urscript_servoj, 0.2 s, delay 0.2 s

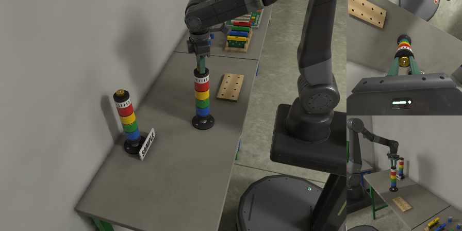R joints -8 17 93 0 70 159, 466 -12 289, 0 0 -100, -49 87 0, 27. Torso joints 520. Base. Camera 200 856 911, 31 -66 -69, -94 -34 -10
servoj([-0.1314, 0.3036, 1.6244, -0.0015, 1.2146, 2.7669])
rq_move(191)
set_torso([0.520])
set_base([0.000, 0.000, 0.0000])

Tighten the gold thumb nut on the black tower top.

servoj([-0.1314, 0.3021, 1.6248, -0.0011, 1.2166, 2.8740])
rq_move(161)
set_base([0.000, 0.000, -0.0001])
